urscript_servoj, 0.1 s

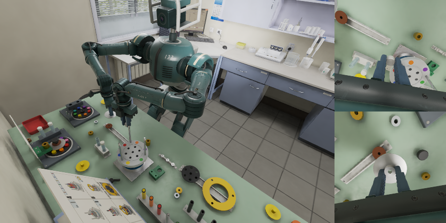R joints 89 37 -100 111 -94 80 100, 403 -116 92, -1 1 -100, -42 -91 0, 23. L joints 93 29 -92 102 92 -89 88, 440 84 161, 0 0 -100, -26 97 0, 18. Torso joints 386. Base. Camera 778 597 739, -61 -48 -63, -66 75 7
servoj([1.5536, 0.6403, -1.7511, 1.9454, -1.6451, 1.3928, 1.7489]) # right
rq_move(203) # right
servoj([1.6228, 0.5097, -1.6116, 1.7751, 1.6116, -1.5509, 1.5287]) # left
rq_move(212) # left
set_torso([0.386])
set_base([0.000, 0.000, 0.0000])

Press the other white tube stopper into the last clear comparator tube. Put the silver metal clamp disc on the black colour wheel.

servoj([1.5697, 0.7798, -1.7494, 1.8894, -1.6218, 1.3998, 1.5514]) # right
rq_move(216) # right
servoj([1.6073, 0.3281, -1.6315, 1.5000, 1.6010, -1.5211, 1.4332]) # left
rq_move(255) # left
set_torso([0.384])
set_base([0.000, 0.000, -0.0002])
